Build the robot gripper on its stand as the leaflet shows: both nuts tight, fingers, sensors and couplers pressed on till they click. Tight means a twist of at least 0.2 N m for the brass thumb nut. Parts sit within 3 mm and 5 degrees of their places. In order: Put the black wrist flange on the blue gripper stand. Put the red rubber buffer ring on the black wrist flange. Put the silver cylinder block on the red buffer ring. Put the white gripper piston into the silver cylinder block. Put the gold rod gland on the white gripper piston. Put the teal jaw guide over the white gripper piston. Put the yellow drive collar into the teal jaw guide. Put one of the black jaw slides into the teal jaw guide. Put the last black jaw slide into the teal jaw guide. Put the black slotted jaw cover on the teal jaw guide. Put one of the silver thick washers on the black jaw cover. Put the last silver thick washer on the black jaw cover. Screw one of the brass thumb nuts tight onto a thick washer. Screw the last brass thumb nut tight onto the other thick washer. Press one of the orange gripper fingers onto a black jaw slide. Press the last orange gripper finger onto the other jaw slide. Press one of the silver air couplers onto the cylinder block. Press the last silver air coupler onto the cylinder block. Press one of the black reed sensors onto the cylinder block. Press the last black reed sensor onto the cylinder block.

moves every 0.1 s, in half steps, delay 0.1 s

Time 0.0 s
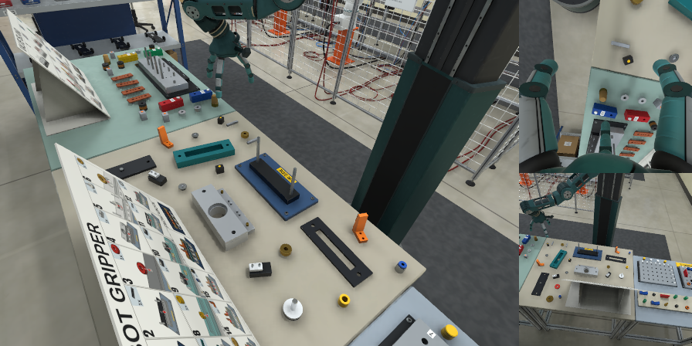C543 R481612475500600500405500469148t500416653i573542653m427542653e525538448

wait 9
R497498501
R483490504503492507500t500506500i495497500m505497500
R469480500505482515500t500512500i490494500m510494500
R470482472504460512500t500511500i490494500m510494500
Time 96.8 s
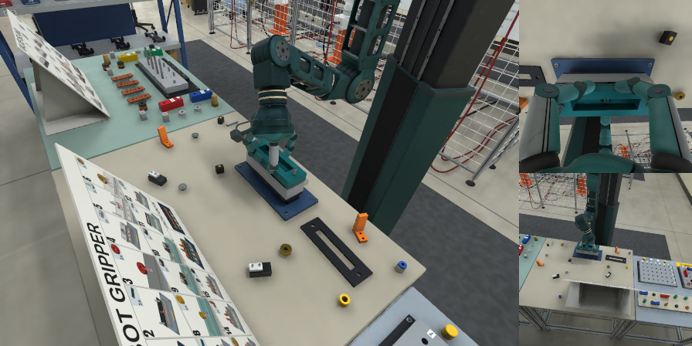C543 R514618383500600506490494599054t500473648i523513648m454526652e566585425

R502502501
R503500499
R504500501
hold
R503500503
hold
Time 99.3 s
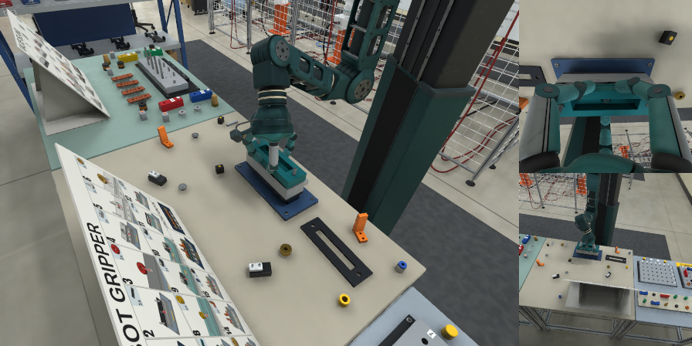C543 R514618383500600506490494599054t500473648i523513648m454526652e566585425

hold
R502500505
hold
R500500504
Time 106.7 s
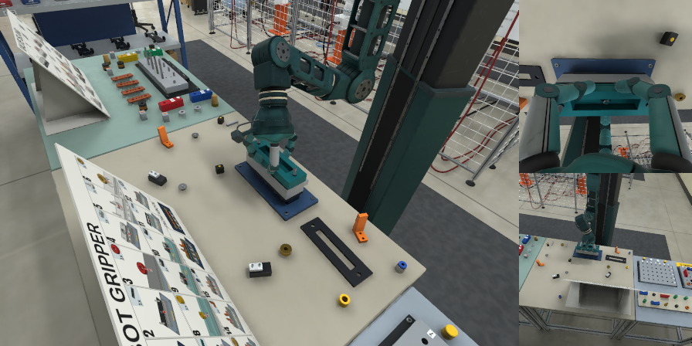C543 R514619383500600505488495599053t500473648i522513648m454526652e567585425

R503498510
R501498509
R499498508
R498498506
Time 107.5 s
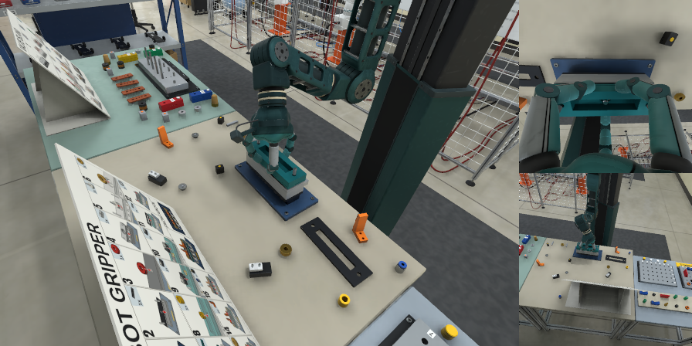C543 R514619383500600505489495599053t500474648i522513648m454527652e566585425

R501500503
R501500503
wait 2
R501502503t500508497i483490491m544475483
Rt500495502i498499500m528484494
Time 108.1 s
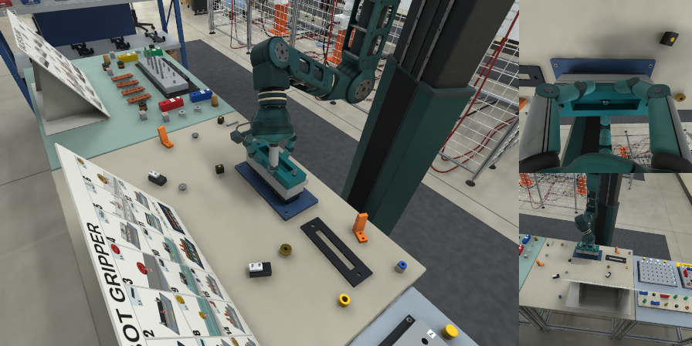C543 R514619383500600505489495599053t500473648i522513648m454527652e567585425

R501500503t500479504i517510504m508496499
R501500503502502501500t500474504i524514504m499500500
Rt500476503i525515503
R498498499499500502500t500489500
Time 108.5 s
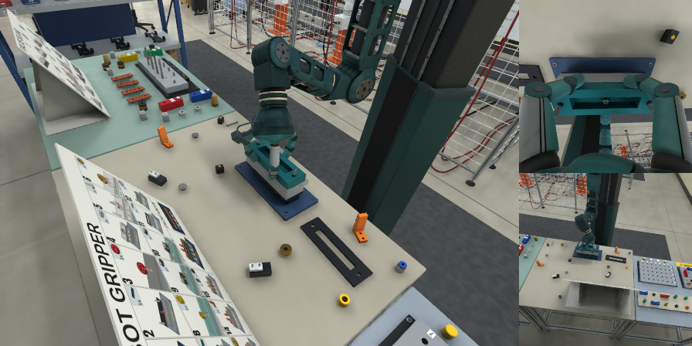C543 R514619383500600506489494599086t500448652i543525653m454527652e567585425

R498484499500498500500t500498500i504503500
R500470500i499499500
R500476500
Rt500501500m501500500
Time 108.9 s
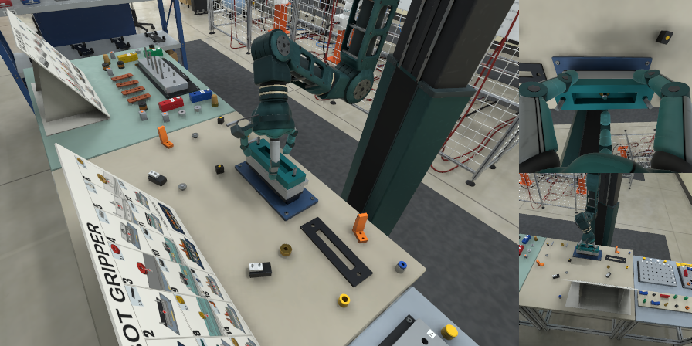C543 R514615383500600506489494599092t500446652i547527653m453527653e565585424

hold
hold
R507488483498494499500t500505500i496497500m505497500
R515474463498486499500t500511498i491495499m509495498
R523464438497478501500t500512495i490494496m510494495
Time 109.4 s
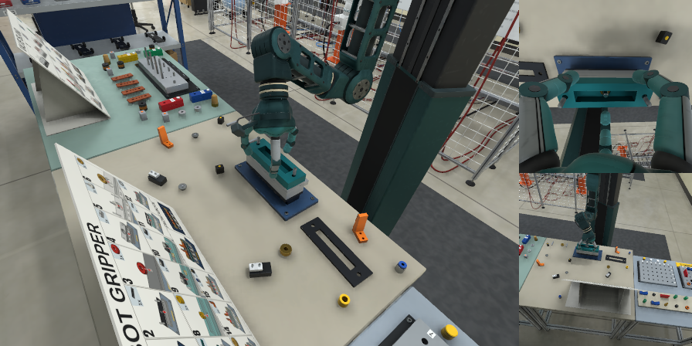C543 R515613381500600505485495599086t500449652i545526653m456525652e563585423

R530458420496472500500t500512491i490494491m510494490
R537462407494468500500t500511488i490494486m511494486
R545472399494466498500t500512489i490494488m510494489
R552484398499464497500i490494493m510494494
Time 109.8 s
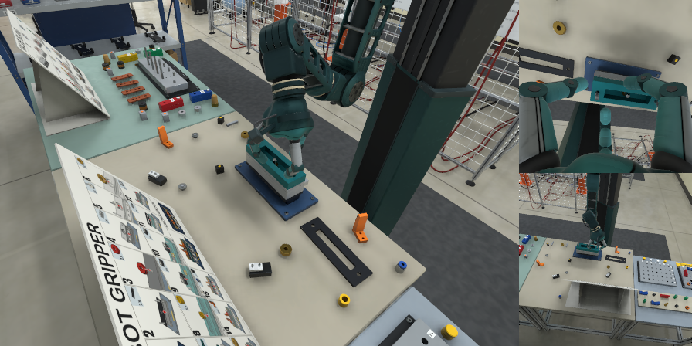C543 R522605363499600502464497593052t500466641i530518641m471517640e556583414

R556494400501464496500i492495497m503498498
R555500397501466496500t500502499i497498499m504498499
R553504396499470497500t500503500i497499500
R550516397496476499500t500495503i496498498m504498498
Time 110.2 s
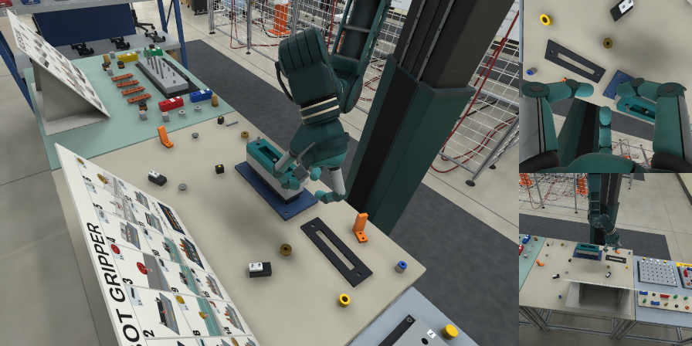C543 R534604340499600504441497581037t500472636i522513637m477513636e553580399

R546532402496480499500t500504497i488493494m512493494
R540556412496484499500t500503498i498499498m502499499
R535576424496486500500t500510495i494497497m505497497
R528590436496490500500t500501501i506504503m494503503
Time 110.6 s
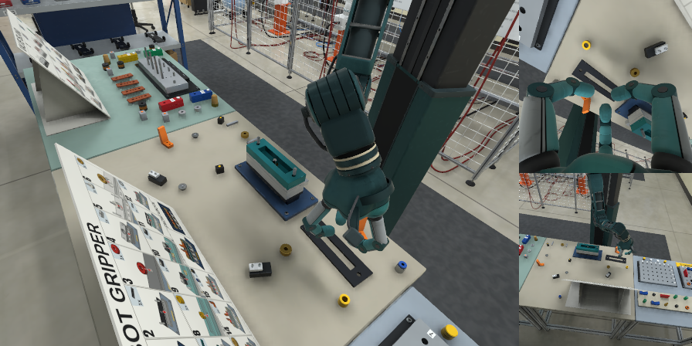C543 R544613320500600503430498571024t500475635i516509633m484509633e554576388

R522590446496492500500t500499502i505503503m495503503
R515576463496494500500
R508556480
R504536491
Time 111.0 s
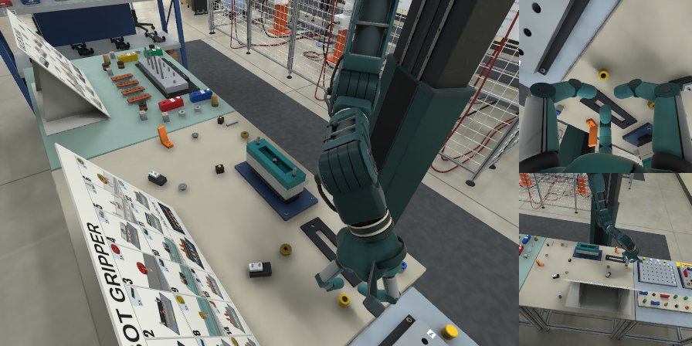C543 R549630309499600501426499567031t500476636i520512636m479512636e555573384

R500518496
R498506499498500499500
hold
hold
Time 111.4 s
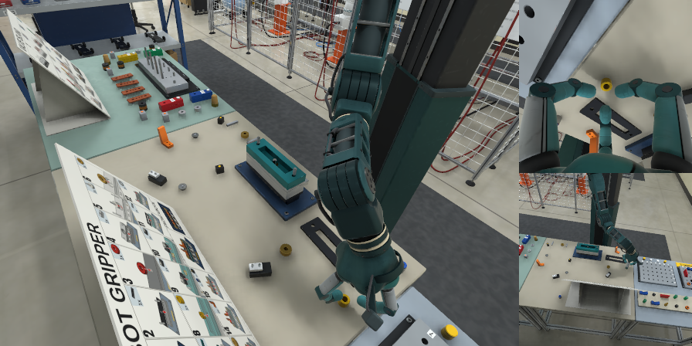C543 R549633308500600500426499567032t500476637i521512636m479512636e555573383

R500500500
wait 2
R499516497500498500500
R498530495
R497532497
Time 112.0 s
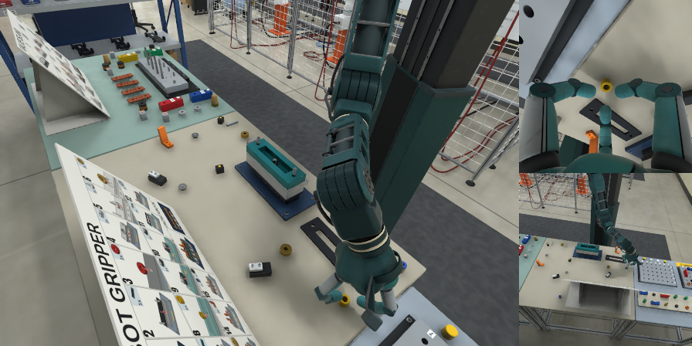C543 R549636308500600500425500567032t500476637i521512636m479512636e555573382

R498526499
R499514502
hold
hold
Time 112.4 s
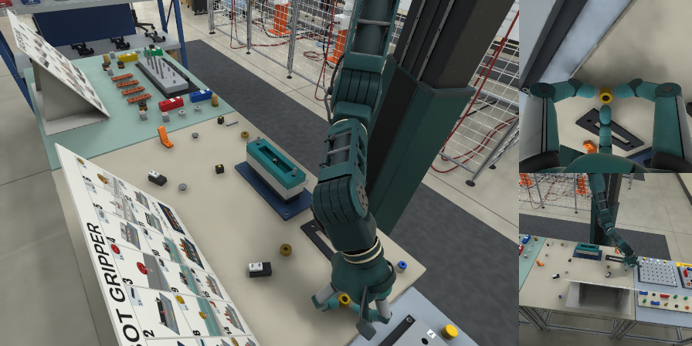C543 R549640308500600500425500567032t500476637i521512636m479512636e555572382

R500500500
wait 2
Rt500504500i498499500m502499500
R500500500498498499500t500509500i493496500m507496500
Rt500511500i491495500m510494500
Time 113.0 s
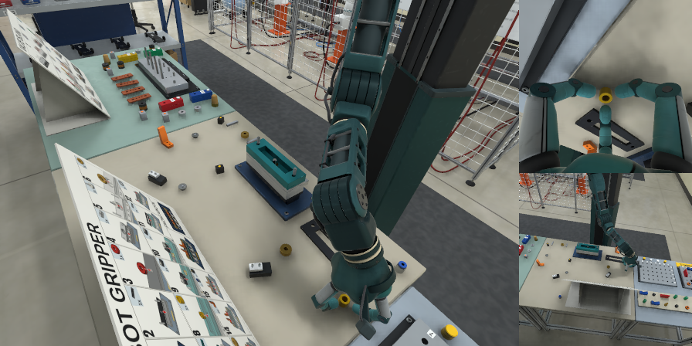C543 R549640308500600500425500566029t500478637i520511636m479512636e554572382

R500500500500500500500t500501499i498499499m502499499
Rt500499500i499499500m501500500
Rt500500498i497498498m503499498
Rt500505498i493496497m507496497
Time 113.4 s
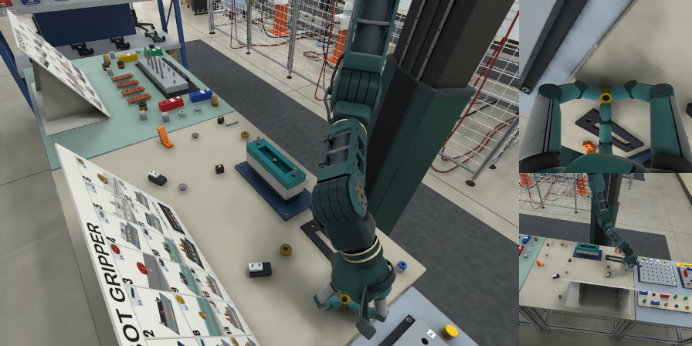C543 R549640308500600500425500566019t500483636i515509636m484509636e554572382

Rt500505497i493496496m508496496
hold
hold
hold
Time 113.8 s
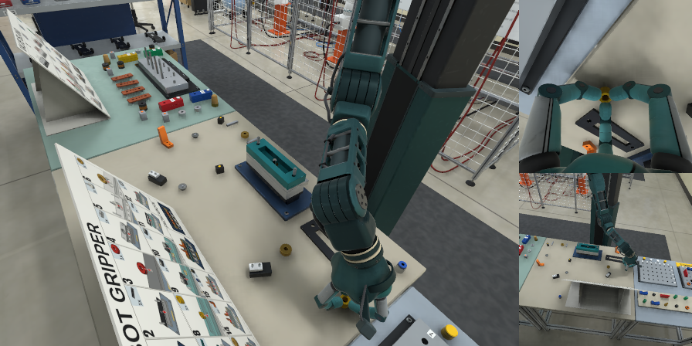C543 R549640308500600500425500566014t500484635i513508636m487508636e554572382

R500498500i494496496
R500490500
R500482500
R499470502t500504497i493496495m507496495
R499464502
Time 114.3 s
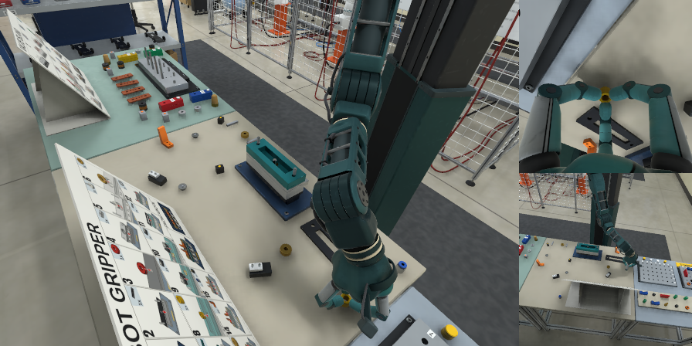C543 R549637308500600500425500566014t500484635i513508636m487508636e555573383

R500476500
hold
hold
R500500500
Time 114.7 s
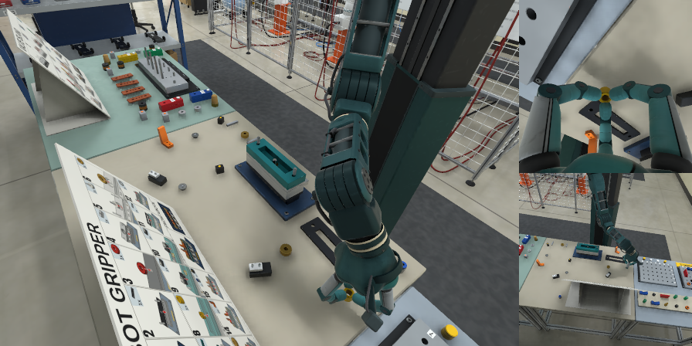C543 R549633308500600500425500566014t500484635i513508636m487508635e555573383

R499496502500502500500
R496482509
R492466520500504500500
R487444532500506500500
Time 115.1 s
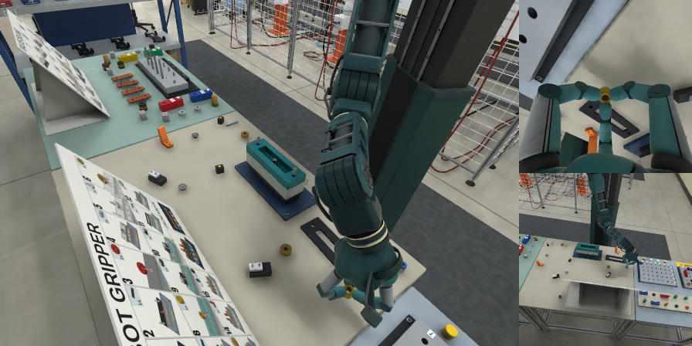C543 R548629310500600499426500567014t500484635i513508636m487508635e555574385

R485424543500506500500
R480416550502508501500
R477418557503510499500
R472428569503514499500
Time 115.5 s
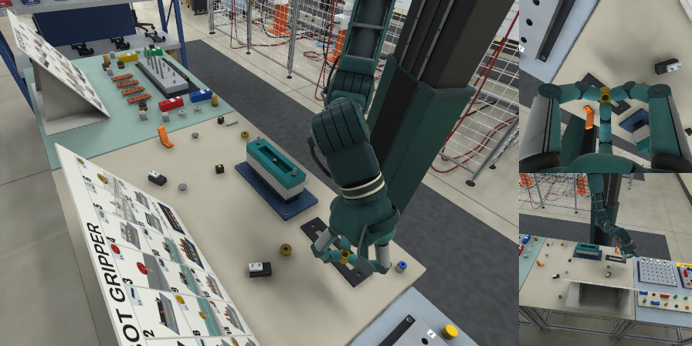C543 R544612320500600499430500572014t500484635i513508636m487508635e554577391

R468444580503516499500
R466466590503518499500
R464484595502522501500
R460494598502524501500
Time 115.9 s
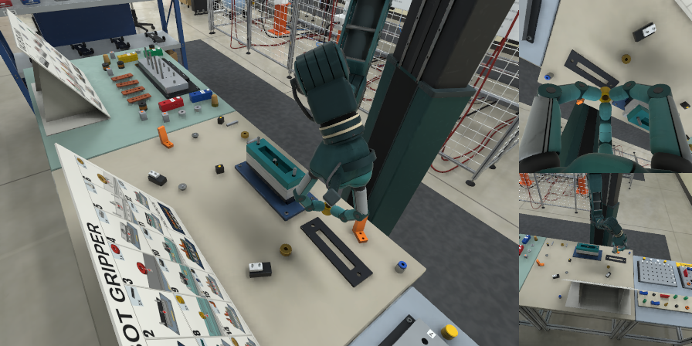C543 R536604339500600499441501581014t500484635i513508636m487508635e554581403

R460500598503526499500
R460502598503530499500
R458504598502532501500
R460506598502534501500
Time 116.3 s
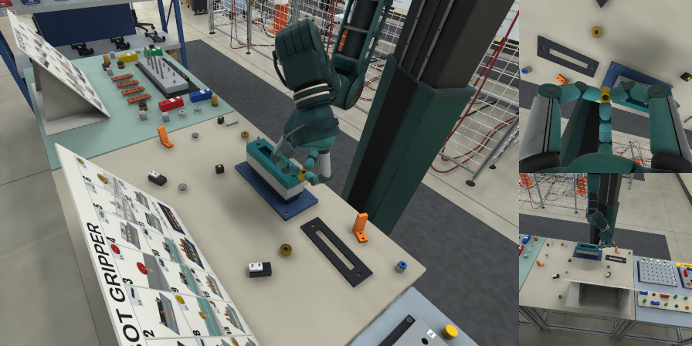C543 R527604361500600499460501592014t500484635i513508636m487508635e558584416

R461512596502536501500
R462522595502538501500
R467530588502538501500
R477536562502528501500
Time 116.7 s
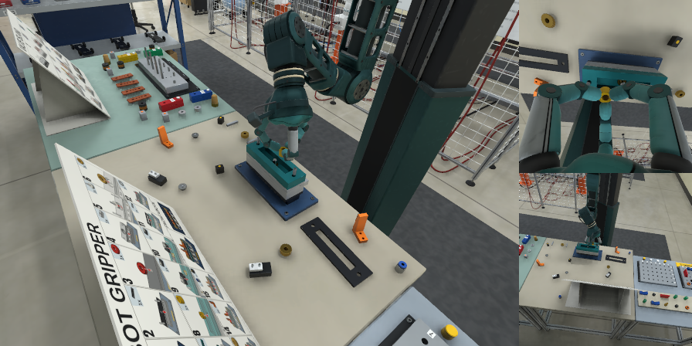C543 R520608381501600499487501599014t500484635i513508636m487508635e567585425

R487540533502516501500
R492530514t500503498i494496495m505497496
R495516507502502501500t500502499i495496496m504498497
Ri495496496m504498498
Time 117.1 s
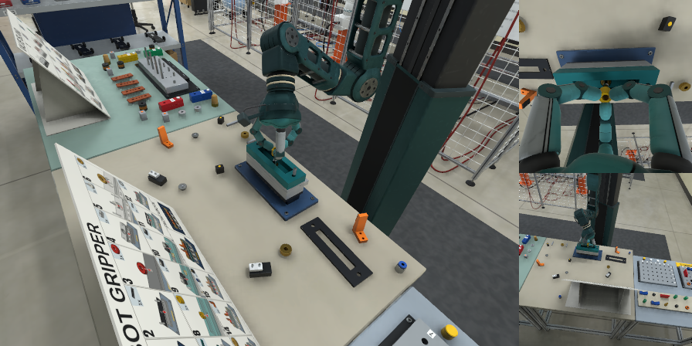C543 R518614386501600500495500600014t500484635i513508636m487508635e571585427

Ri495496496
Rt500503499i495496496
hold
hold
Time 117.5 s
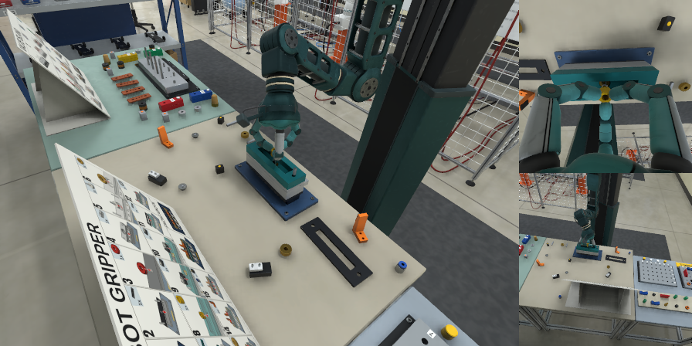C543 R517614386500600500495500600014t500484636i513508636m487508635e571585427

hold
hold
R501508498
R501516498499500502500
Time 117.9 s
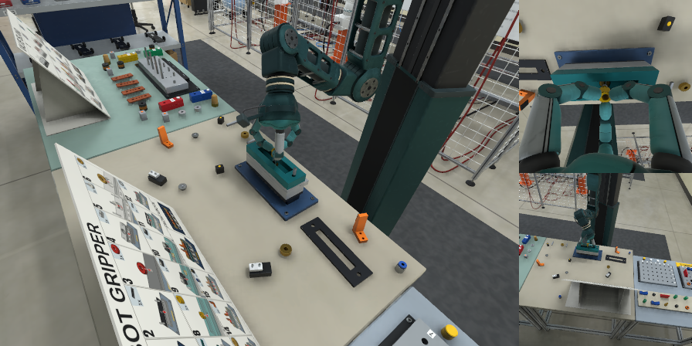C543 R517615386500600500495500600014t500484636i513508635m487508635e572585427

R500514500
R500506500i496496496
R500504500
R500506500
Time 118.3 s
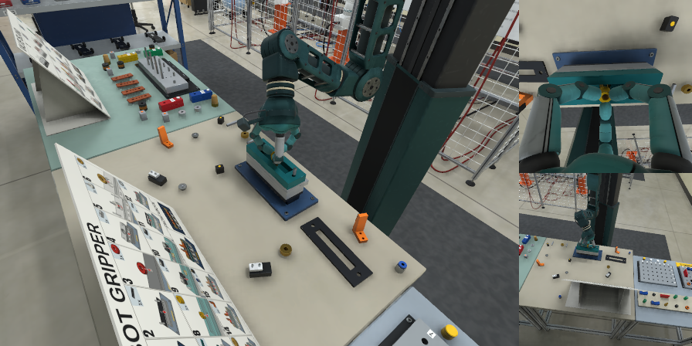C543 R518617386500600500495500600014t500484636i513508635m487508635e573585427

R500508500t500503498i496496497
R500508500
R500508500
R500508500
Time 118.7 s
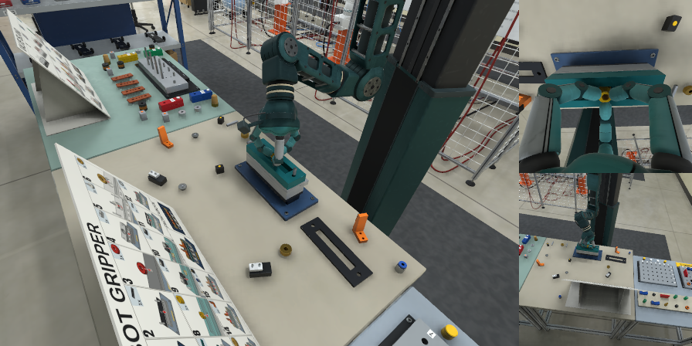C543 R518619386500600500495500600014t500484636i513508635m487508635e574585428

R500506500
hold
Ri496496497
Ri496496497
Ri496496497
Ri496496497
Rt500502498i497497498m503498498
Rt500501499i499499499m501499499
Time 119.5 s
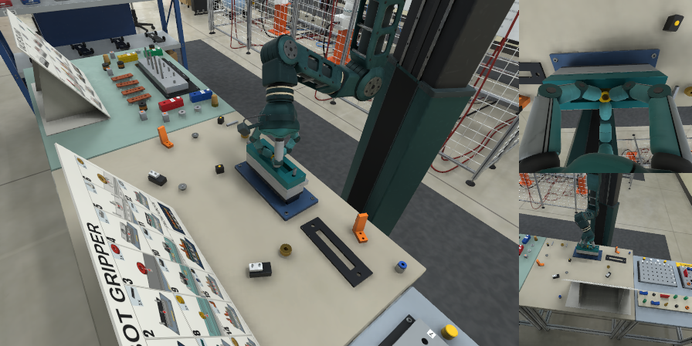C543 R518619386500600500495500600014t500484636i513508635m487508635e574585428

Rt500499500i501500500m499500500
Rt500498500i501501500m499501500
R500500500500502500500t500498500i502501500m498501500
Rt500497500i503502500m497501500
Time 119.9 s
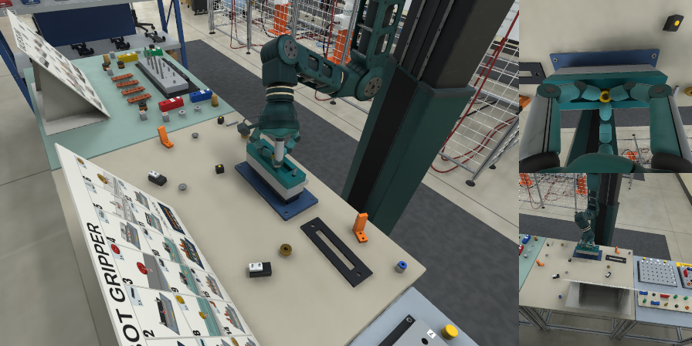C543 R518619386500600500495500600017t500482636i514508635m485508635e574585428

R500498500500500500500t500495500i505503500m495503500
R500492500i505503501m496503501
R498484495500494500500
R490478477497476503500t500499501
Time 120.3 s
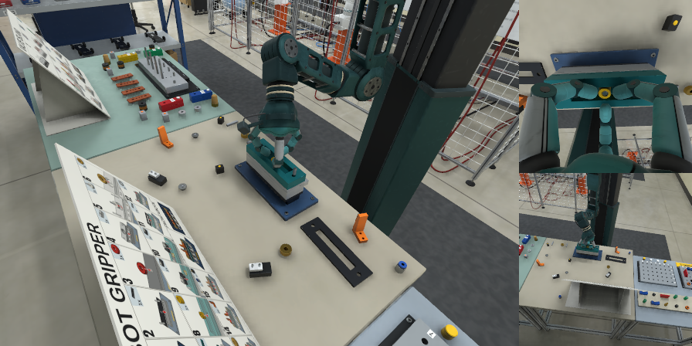C543 R517618386500600500494500600028t500477636i519511636m481511636e573585427

R480476458493458508500
R476486443492448510500
R471494432491446511500
R466500417487444516500
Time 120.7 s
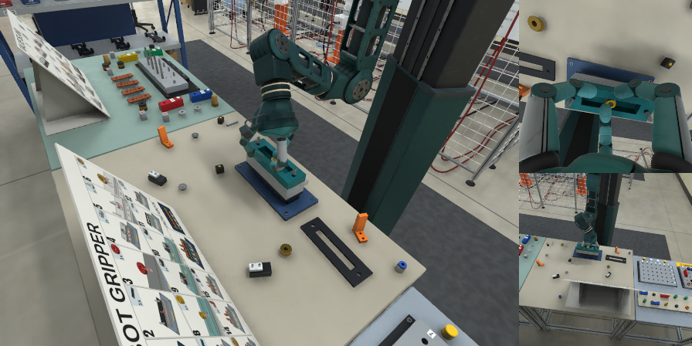C543 R512614374493600493459504591029t500477637i520511636m481511636e562585422

R464502403485440522500
R464504397486436524500
R465508395489434528500
R467512400494432532500
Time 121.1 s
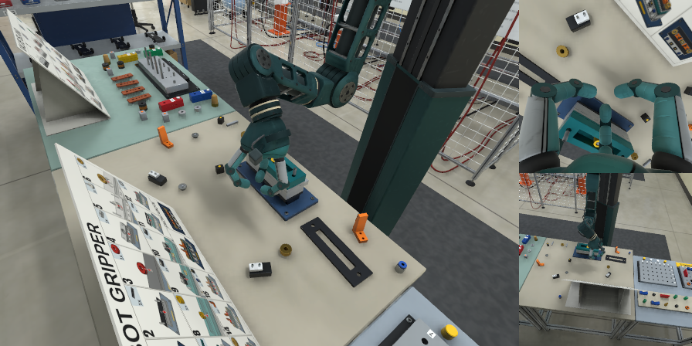C543 R504615351483596478421500561029t500477637i520511636m481511636e550582412

R471514411497434535500
R476514421500436537500
R478514433502436538500
R480514442507436537500
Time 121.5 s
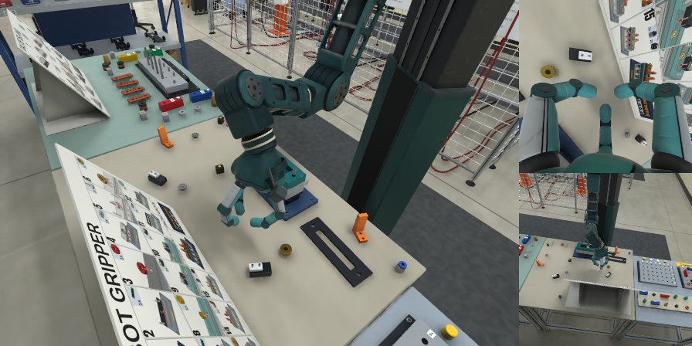C543 R498619333471590466404475516029t500477637i520512636m481511636e543578401

R483514450511436537500
R487514458514436536500
R489514463514434534500
R492512467516434530500
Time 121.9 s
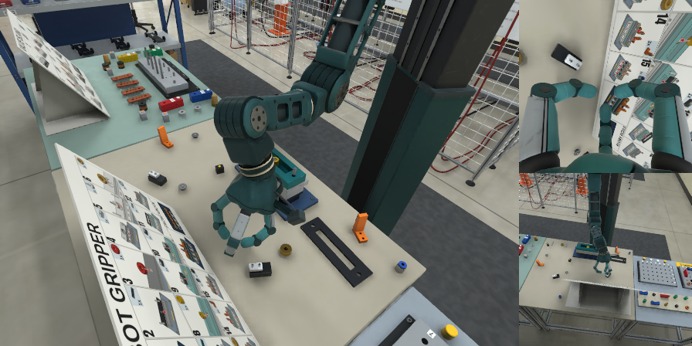C543 R495622323467585459419452467029t500477637i520512636m481511636e541574392

R497510471518434529500
R500508474521434528500
R505510476522434526500
R510510480524434521500
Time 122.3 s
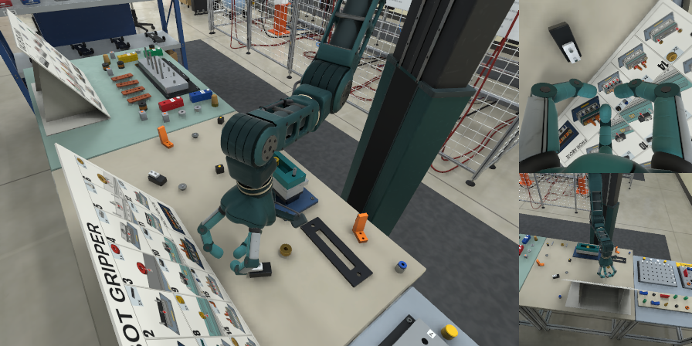C543 R495624317471585455457447427029t500477637i520512636m481511636e540570384

R514510486527434518500
R519510490531434515500
R525512497535434510500
R529508503536436506500
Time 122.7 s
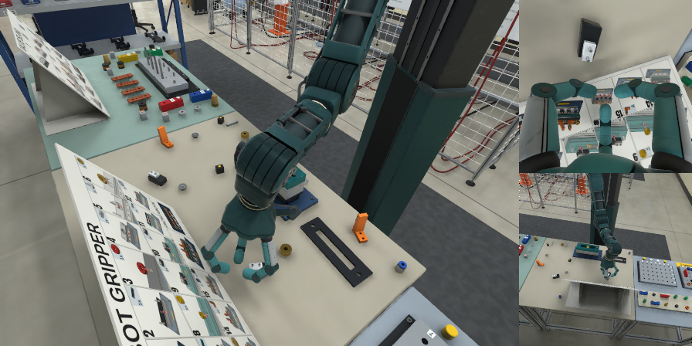C543 R499627315483592464506465407029t500477637i520512636m481511636e541566377

R533508509538438502500
R539508520540440497500
R539508526540444492500
R532514528533458492500
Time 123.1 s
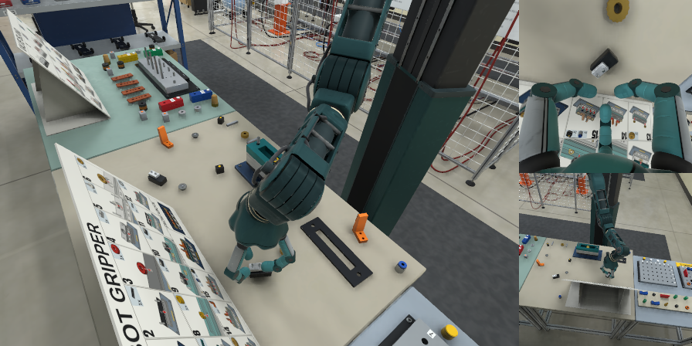C543 R507629319496599488548491413029t500477637i520512636m481511636e544562372

R521516522524474495500
R514512514514486497500
R508506507505492498500
hold
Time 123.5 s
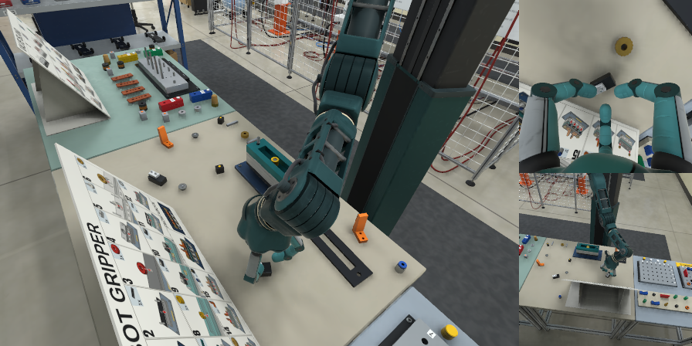C543 R511631323500600499560500420029t500477637i520512636m481511636e545561370

hold
hold
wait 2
R500516500502502501500
R502530501
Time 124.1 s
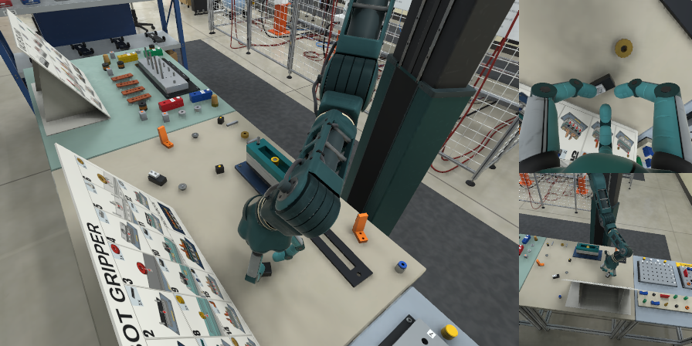C543 R511632323500600499560500420029t500477637i520512636m481511636e545560369

R500532500
R500526500
R500514500
hold
